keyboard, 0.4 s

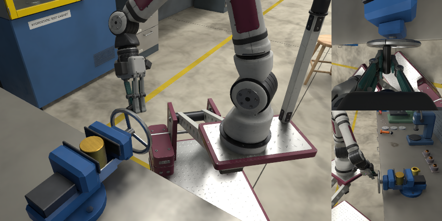R -90 482 681, 13 86 -50, -75 41 52, 16. Camera 1491, 0 59 81, 100 0 0

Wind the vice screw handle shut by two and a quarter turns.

> a38 f71 w25 x16
